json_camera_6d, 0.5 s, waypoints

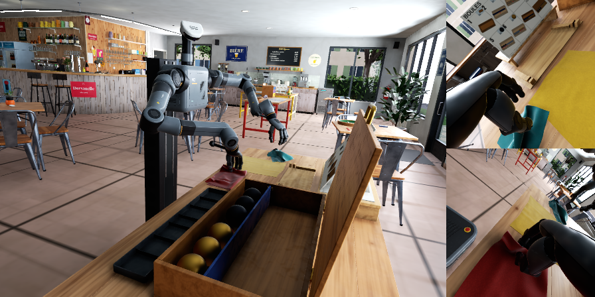R 44 113 1449, -5 96 26, 39 -22 89, 3, tips 19 44 117, 25 60 121, 6 68 122, -15 70 121. L 312 -42 1662, -6 96 26, -73 -22 65, 44, tips 17 -16 123, 26 -77 125, 6 -77 125, -15 -77 121. Base. Camera 495, 6 -96 -26
{"right": {"position": [0.044, 0.113, 1.449], "rotation": [-0.919, -0.146, 0.366, 0.390, -0.222, 0.894], "gripper": 0.003, "thumb": [0.019, 0.044, 0.117], "index": [0.025, 0.060, 0.121], "middle": [0.006, 0.068, 0.122], "ring": [-0.015, 0.070, 0.121]}, "left": {"position": [0.312, -0.042, 1.662], "rotation": [-0.683, 0.154, -0.714, -0.728, -0.219, 0.650], "gripper": 0.044, "thumb": [0.017, -0.016, 0.123], "index": [0.026, -0.077, 0.125], "middle": [0.006, -0.077, 0.125], "ring": [-0.015, -0.077, 0.121]}, "base": [0.000, 0.000, 0.000]}

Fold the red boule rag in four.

{"right": {"position": [0.041, 0.116, 1.443], "rotation": [-0.919, -0.148, 0.365, 0.391, -0.222, 0.893], "gripper": 0.002, "thumb": [0.018, 0.040, 0.120], "index": [0.025, 0.057, 0.122], "middle": [0.006, 0.062, 0.123], "ring": [-0.014, 0.059, 0.121]}, "left": {"position": [0.313, -0.043, 1.662], "rotation": [-0.683, 0.154, -0.714, -0.728, -0.219, 0.650], "gripper": 0.044, "thumb": [0.017, -0.017, 0.124], "index": [0.026, -0.076, 0.125], "middle": [0.006, -0.077, 0.125], "ring": [-0.016, -0.078, 0.121]}, "base": [0.000, 0.000, 0.001]}
